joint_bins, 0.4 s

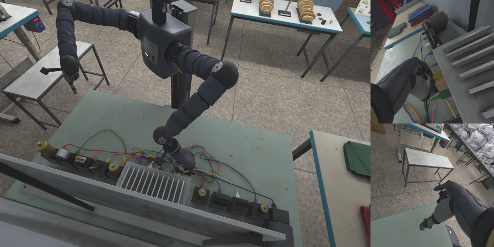R joints 110 22 -117 94 -91 103 -15, 544 -179 142, 16 -1 -99, -10 -99 0, 72, tips 15 -13 123, 15 105 124, 6 44 74, -10 40 66, -21 39 59. L joints -24 120 -9 107 -102 77 -19, 385 594 96, 20 16 -97, 60 -80 -1, 0, tips 17 -36 106, 19 -56 108, 6 -43 74, -10 -41 66, -21 -40 59. Torso joints 650. Base. Camera 583 766 862, -41 -40 -82, -75 66 5

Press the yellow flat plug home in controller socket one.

128 128 128 128 128 128 128 190 128 128 128 128 128 128 128 128 128 128 128 128 128 128 128 128 128 128 128 128 128 128 0 129 117 122 130 138 121 128 128 125 128 128 126 128 128 127 128 128 128 128
